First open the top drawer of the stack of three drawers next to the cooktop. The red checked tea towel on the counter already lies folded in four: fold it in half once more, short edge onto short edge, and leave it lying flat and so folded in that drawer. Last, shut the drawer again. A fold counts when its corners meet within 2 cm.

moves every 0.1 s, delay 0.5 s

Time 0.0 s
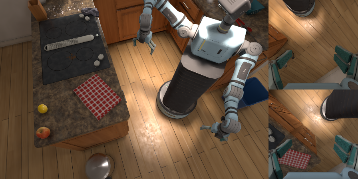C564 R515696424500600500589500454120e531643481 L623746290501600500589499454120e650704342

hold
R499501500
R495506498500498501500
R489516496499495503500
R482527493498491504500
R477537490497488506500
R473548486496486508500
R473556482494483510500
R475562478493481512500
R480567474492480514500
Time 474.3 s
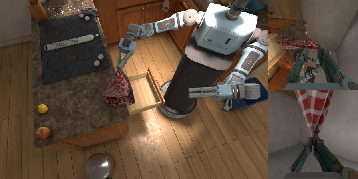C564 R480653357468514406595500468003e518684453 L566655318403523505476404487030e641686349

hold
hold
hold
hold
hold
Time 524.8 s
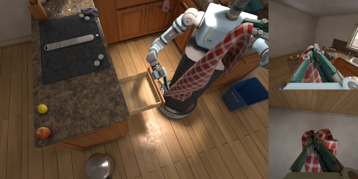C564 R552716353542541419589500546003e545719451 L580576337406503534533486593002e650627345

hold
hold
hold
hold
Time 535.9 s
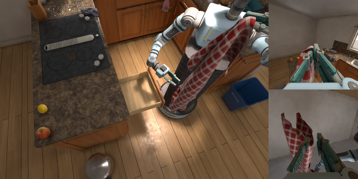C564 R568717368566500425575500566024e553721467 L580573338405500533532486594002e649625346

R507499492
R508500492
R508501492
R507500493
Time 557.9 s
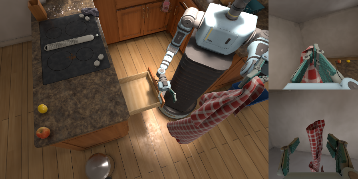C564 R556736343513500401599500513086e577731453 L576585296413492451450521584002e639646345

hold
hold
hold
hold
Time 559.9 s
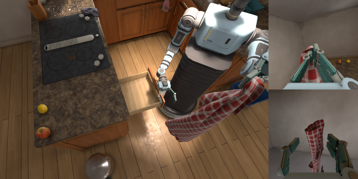C564 R556736343513500401599500513086e577731453 L576585296413492451450521584002e640646345

hold
hold
hold
hold
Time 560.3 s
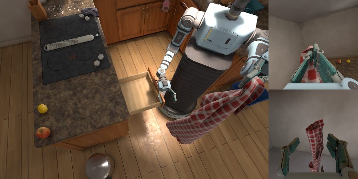C564 R556736343513500401599500513086e577731453 L576585296413492451450521584002e640646345

hold
hold
hold
hold
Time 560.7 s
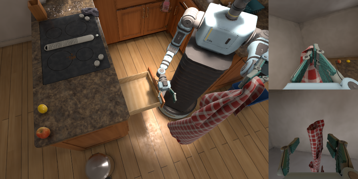C564 R556736343513500401599500513086e577731453 L576585296413492451450521584002e640646345

hold
hold
hold
hold
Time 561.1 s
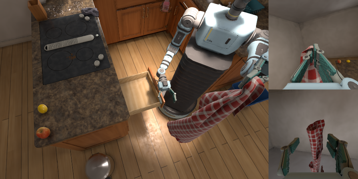C564 R556736343513500401599500513086e577731453 L576585296413492451450521584002e640646345

hold
hold
hold
hold
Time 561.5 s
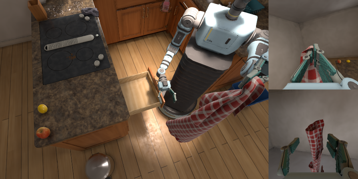C564 R556736343513500401599500513086e577731453 L576585296413492451450521584002e640646345

hold
hold
hold
hold
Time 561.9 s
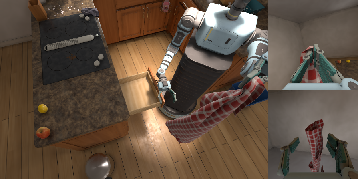C564 R556736343513500401599500513086e577731453 L576585296413492451450521584002e640646345

hold
hold
hold
hold
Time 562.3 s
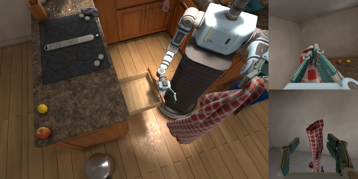C564 R556736343513500401599500513086e577731453 L576585296413492451450521584002e640646345

hold
hold
hold
hold
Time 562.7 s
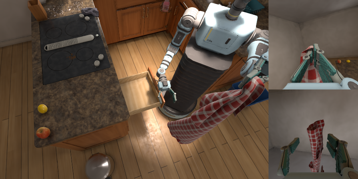C564 R556736343513500401599500513086e577731453 L576585296413492451450521584002e640646345

hold
hold
hold
hold
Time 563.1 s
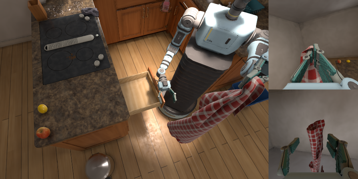C564 R556736343513500401599500513086e577731453 L576585296413492451450521584002e640646345

hold
hold
hold
hold
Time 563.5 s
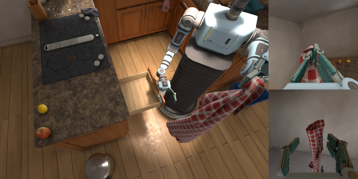C564 R556736343513500401599500513086e577731453 L576585296413492451450521584002e640646345

hold
hold
R498493493503497501490
R495486486507494502500
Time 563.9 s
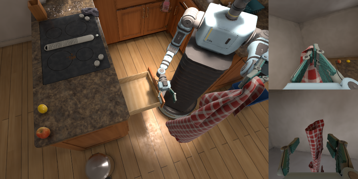C564 R556736343513500401599500513086e577731453 L576585296413492451450521584002e640646345

R492483482509494503500
R492483482510494503500 L500500499
R492482482510493503500
R492482483510493502500
R492482482510493502500
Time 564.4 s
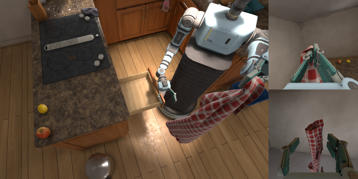C564 R556734341516503401599500516083e576730452 L576585296413492451450521584002e640646345

R492483482509493503500
R492482483509493503500
R492483484509494503500
R496487484509494503500
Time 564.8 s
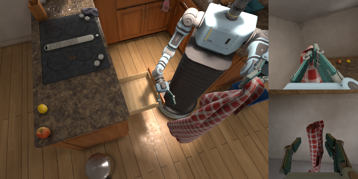C564 R552727333525518405597501526076e567728442 L576585296413492451450521584002e640646345

R500494484507495502500
R504501484505496502500
R507505484504496502500
R507507485503497502500
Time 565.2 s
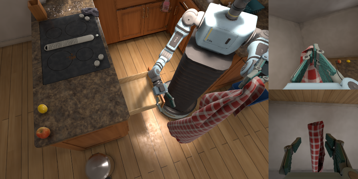C564 R549720325534531411593501536076e558721429 L576585296414492451450521584002e640646345

R507507487503498502500
R505504492502499501500
hold
hold
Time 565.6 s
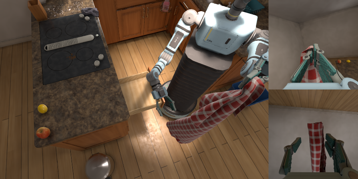C564 R549718318540540417590500543076e555714417 L576585296414492451450521584002e640646345

R500500501
hold
hold
hold
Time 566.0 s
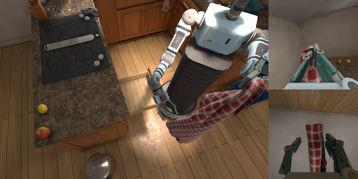C564 R552721313542544420589499546076e557710410 L576585296413492451450521584002e640646345

hold
hold
R503502497
R505503493
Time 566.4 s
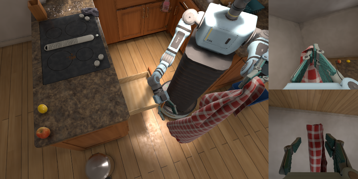C564 R552720313541544420589500546076e557710410 L576585296413492451450521584002e640646345

R506504491
R507505491
R507505491
R506504491
R506504492
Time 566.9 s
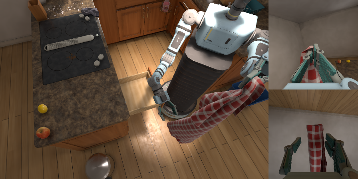C564 R552721312541544420589499546076e557710410 L576585296413492451450521584002e640646345

R505503493
R504502496
hold
R500500500
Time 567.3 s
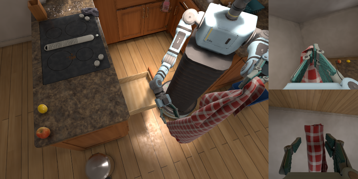C564 R555723308542544420589499546076e559709407 L576585296413492451450521584002e640646345

R500500500
hold
hold
hold
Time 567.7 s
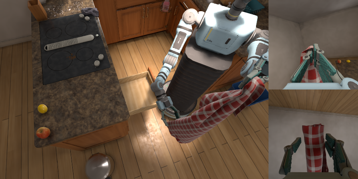C564 R557725306541544420589499546076e561708405 L576585296413492451450521584002e640646345

hold
hold
hold
R500500501500500500460
R500500500500500500460
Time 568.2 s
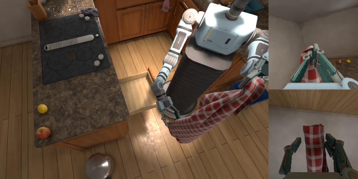C564 R557725306541544420589500546076e561708405 L576585296413492451450521584002e640646345

R500499500500500500460
R500499500500500500460
R500500501500500501490
R500500501500500500490
R501500500500500500490
R500499500500500500490
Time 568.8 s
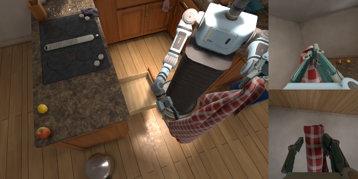C564 R557725306541544420589500546053e561708405 L576585296413492451450521584002e640646345

R500499500500500500493
R500500500500500500493
R501500500500500500493
hold
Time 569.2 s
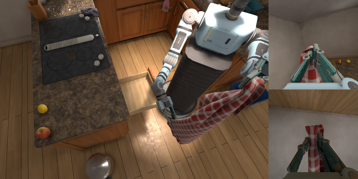C564 R557725306541544420589500546018e561708405 L576585296413492451450521584002e640646345

R500500501500500500495
hold
hold
hold
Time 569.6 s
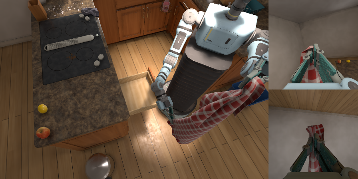C564 R557725306541544420589500546003e561708405 L576585296413492451450521584002e640646345

hold
hold
hold
hold
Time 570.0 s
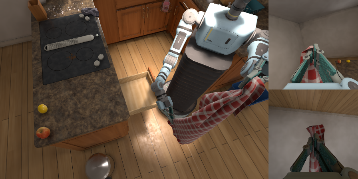C564 R557725306541544420589500546002e561708405 L576585296413492451450521584002e640646345

R500496500e500496499 L500496501e500496500
R500489500e500490499 L500489501e500490500
R500483500e500483500 L500483501e500483500
R501482501e500480500 L501482501e500482500
R501486501e500484500 L501486501e499487500
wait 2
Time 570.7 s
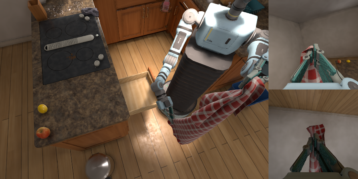C564 R557724306541544420589500546002e561707405 L576585296413492451450521584002e640645345

hold
hold
hold
hold
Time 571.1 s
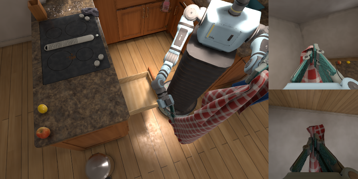C564 R557717306541544420589500546002e561700404 L576578296413492451450521584002e640638345

hold
hold
hold
hold
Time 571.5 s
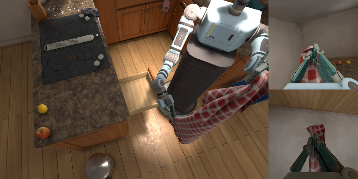C564 R557717306541544420589500546002e561700405 L576578296413492451450521584002e640638345

hold
hold
hold
hold
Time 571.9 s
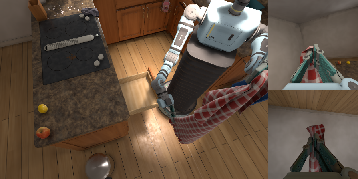C564 R557717306541544420589500546002e561700405 L576578296413492451450521584002e640638345

hold
hold
hold
hold
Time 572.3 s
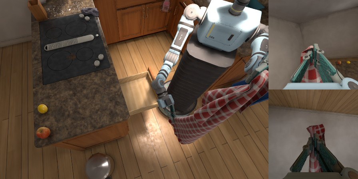C564 R557717306541544420589500546002e561700405 L576578296413492451450521584002e640638345

hold
hold
hold
hold
hold
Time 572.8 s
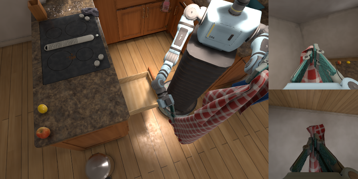C564 R557717306541544420589500546002e561700405 L576578296413492451450521584002e640638345

hold
hold
hold
hold
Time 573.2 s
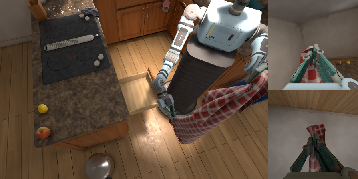C564 R557717306541544420589500546002e561700405 L576578296413492451450521584002e640638345

hold
hold
hold
R495498508501499501500 L510513500500502499500
R489496515503498502500 L520526500501504499500
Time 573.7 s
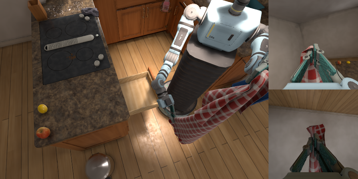C564 R557717306541544420589500546002e561700405 L576578296413492451450521584002e640638345

R487495518504498502500 L525533499501506499500
R487496518504498502500 L527535497502506498500
R487496518503498502500 L528536496502507498500
R486496519503498501500 L528536497502507498500
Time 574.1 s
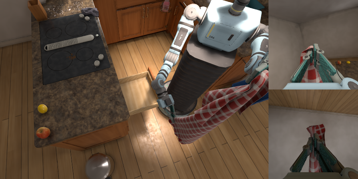C564 R556717307541545420589500546002e561701405 L577580296413492451451521584002e640641344

R486496519503498501500 L527536497502507498500
R486496519504498502500 L528537498502507498500
R487496519504498502500 L527537498502507498500
R486496519504498502500 L527536498502507499500
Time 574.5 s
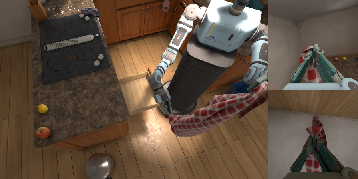C564 R551715314541549423588500548002e557701408 L587593296410493457456520588002e646652339

R486497519504498502500 L528537499502507499500
R486496519503498502500 L528538500502507498500
R486496519503498502500 L527539502502507498500
R486496520504497501500 L525538503502507498500
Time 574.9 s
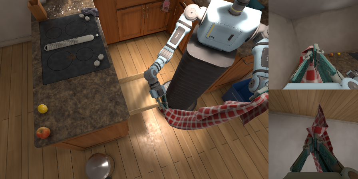C564 R544713322542555427587500550002e550701413 L600610294406497466466518592002e664668335

R485497520504498501500 L521536504502506499500
R486498519504498502500 L517533504502505499500
R487499519504498502500 L515531505502504500500
R487499518503498502500 L514530506502504500500
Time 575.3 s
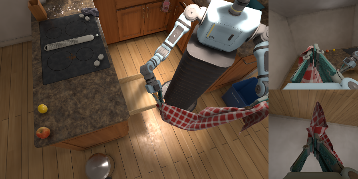C564 R539712329541559430586501551002e546700416 L611624294404499473473516595002e677677335

R487499518503498502500 L514532507502504500500
R490498516503498502500 L513532507502504500500
R490499516504498502500 L513532508502503500500
R489500516504498502500 L513533509502503500500
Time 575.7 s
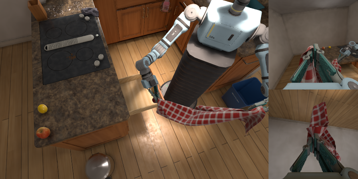C564 R533711337542563435584500554002e541698420 L619639296402500480480514597002e693685340

R489501516503498502500 L512532509502504499500
R490501516503499503500 L511530509501504499500
R490501516503499503500 L510530509501504500500
R489500516503498502500 L511532509502504500500
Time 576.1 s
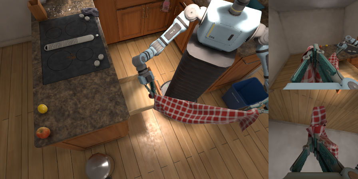C564 R528710345541567439583500556002e537696425 L625652298401500484484511598002e704691347

R488500517503498502500 L512532509502504500500
R488500517504499502500 L512532509502504500500
R489501517504499502500 L512532509502503500500
R490502517503498502500 L513531508502503499500
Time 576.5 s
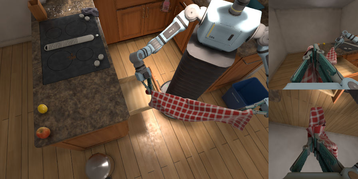C564 R523711351540572443582500557002e533695428 L630665302401500489489509599002e713694354

R490501517503498503500 L513531508502504499500
R489500516503498503500 L513531509502504500500
R489501516503498502500 L513532508502503500500
R489501516503499502500 L513532507502503499500
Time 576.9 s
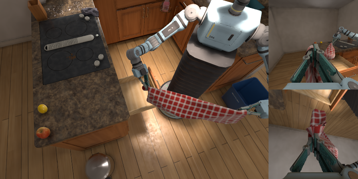C564 R518711358539575447581500559002e530693432 L635679306400500493493506600002e718697360

R489501516504499502500 L512531507502504499500
R490501515504498502500 L511528508
R494501509 L506518505501502500500
hold
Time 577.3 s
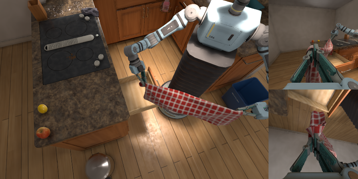C564 R514711365538579451579500561002e528691436 L640692309400499498498503600002e721699365

hold
L500500500500500499500
hold
hold
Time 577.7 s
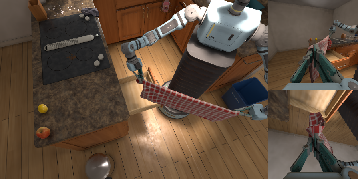C564 R509712372537582455578499563002e525688439 L645704312400500501501501600002e721701369

hold
hold
hold
hold
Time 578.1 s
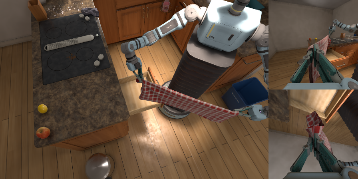C564 R509712372537582456578499563002e525688439 L645705312400500502502501600002e721702369

hold
hold
hold
hold
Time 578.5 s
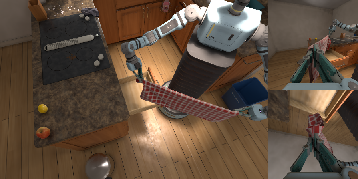C564 R509712372537582456578499563002e525688439 L645705312400500502502501600002e721702369

hold
hold
hold
hold
